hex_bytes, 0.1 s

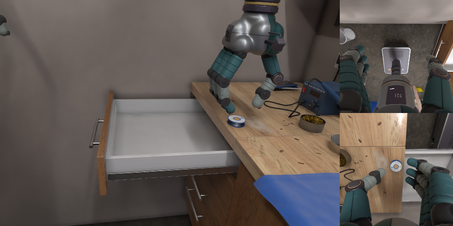R 223 239 631, 0 100 0, -99 0 -17, 72, tips 0 -53 232, 37 47 234, 0 47 234, -37 47 234. L -644 99 764, 0 100 0, 99 0 17, 202, tips 0 120 232, 37 -117 234, 0 -117 234, -37 -117 234. Camera 1191, 3 42 91, 100 -6 0

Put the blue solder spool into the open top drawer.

7F2801860800800800ABA8007A181A80084380D80084380D80084380D7FF7FC7FF800800800000800800800800800800800800800800800800
